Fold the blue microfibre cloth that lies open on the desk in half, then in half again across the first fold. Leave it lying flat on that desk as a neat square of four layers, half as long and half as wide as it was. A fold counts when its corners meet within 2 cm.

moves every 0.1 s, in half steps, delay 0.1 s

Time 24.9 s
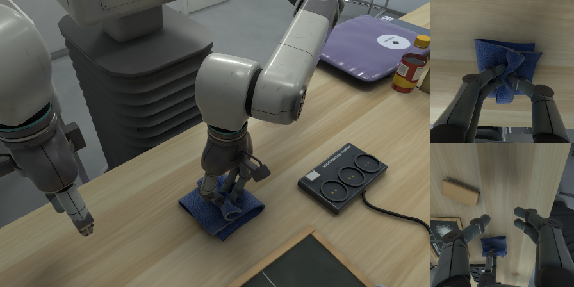C543 R452596311500600500434500575041t500471645i512528647m488528647e365510336 L505622338500600500423500436000t500516644i512499645m488500646e551555420

hold
L501498501m500514492
L503496500t500490495i500502497m500503496
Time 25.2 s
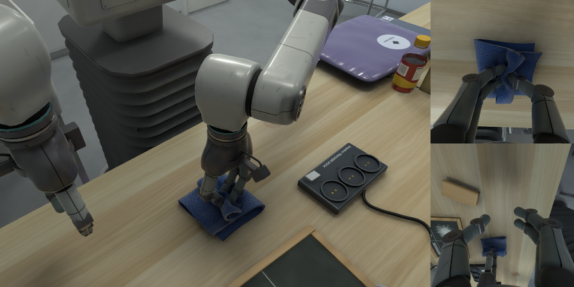C543 R452596311500600500434500575041t500471645i512528647m488528647e365510336 L505622338500600500423500436000t500516644i512499645m488500646e551555420

L500496497499500501500t500507500i500482502m500482501
L496496496496500504500t500519501i500468501m500473501
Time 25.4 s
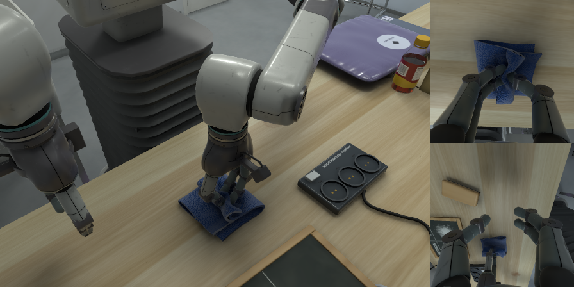C543 R452596311500600500434500575041t500471645i512528647m488528647e365510336 L505622338500600500423500436000t500516644i512499645m488499646e551555420

L488494492493500507500t500523502i500469502m500467501
L482492487489500512500t500519501i500477500
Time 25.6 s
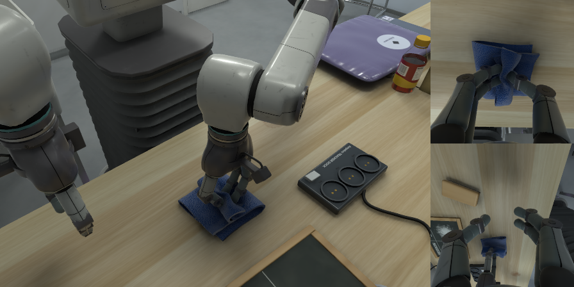C543 R452596311500600500434500575041t500471645i512528647m488528647e365510336 L505622337498600499423498436016t500521644i512487646m488488646e551555420

L475488483487500515500t500507500i500490500m500487500
L475486480485500516500m500496500
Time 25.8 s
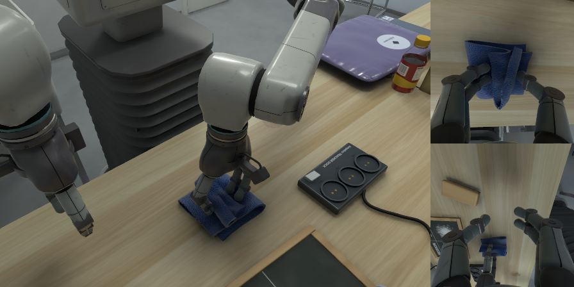C543 R452596311500600500434500575041t500471645i512528647m488528647e365510336 L503621335494600496424493436049t500535646i512469647m488469647e551556421

L476478482487500515500
L479470487491498510500t500499500
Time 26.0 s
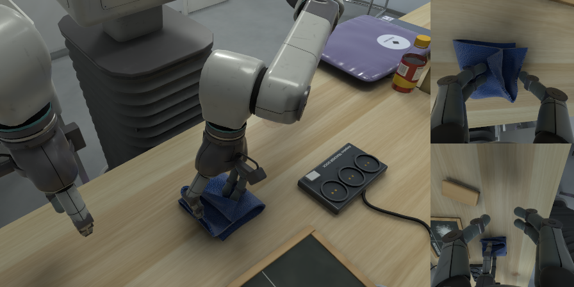C543 R452596311500600500434500575041t500471645i512528647m488528647e365510336 L499620333488599490424485437055t500537645i512465647m488465647e551557422

L486456501499498501500
L494446516505500494500
